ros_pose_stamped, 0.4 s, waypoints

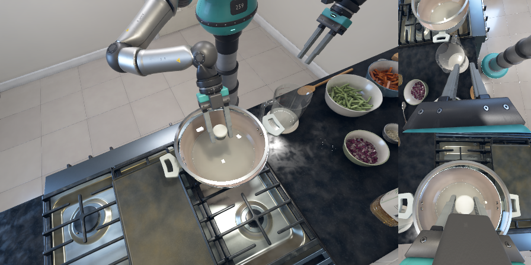R 447 -253 186, 56 -7 -83, -12 -99 0, 43. L 330 112 236, 6 -57 -82, -100 0 -7, 25. Camera 733 -397 720, -52 14 -84, 40 91 -9
right_pose: {position: {x: 0.4471, y: -0.2534, z: 0.1863}, orientation: {x: 0.954, y: -0.056, z: 0.292, w: 0.019}}
right_gripper: {position: 0.0425}
left_pose: {position: {x: 0.3299, y: 0.1122, z: 0.2363}, orientation: {x: 0.667, y: -0.682, z: 0.237, w: 0.186}}
left_gripper: {position: 0.0250}

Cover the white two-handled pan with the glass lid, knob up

right_pose: {position: {x: 0.4467, y: -0.2444, z: 0.1803}, orientation: {x: 0.956, y: -0.057, z: 0.287, w: 0.015}}
right_gripper: {position: 0.0329}
left_pose: {position: {x: 0.3301, y: 0.1119, z: 0.2354}, orientation: {x: 0.667, y: -0.680, z: 0.239, w: 0.188}}
